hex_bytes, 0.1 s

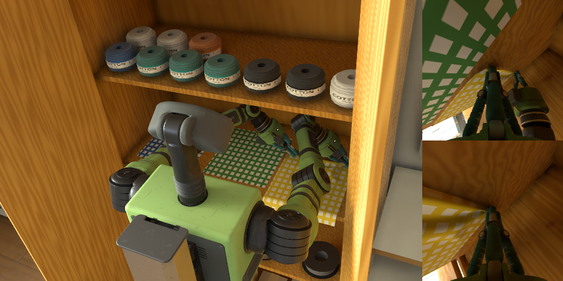R 334 1057 1163, 65 75 -12, 53 -33 78, 3. L 162 1057 1249, 63 75 -20, 62 -33 72, 2. Camera 1073, -8 61 79, 99 13 0

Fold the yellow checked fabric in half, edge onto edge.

7E38197D97C981182FFF57EB81D7D77CC818831FF8
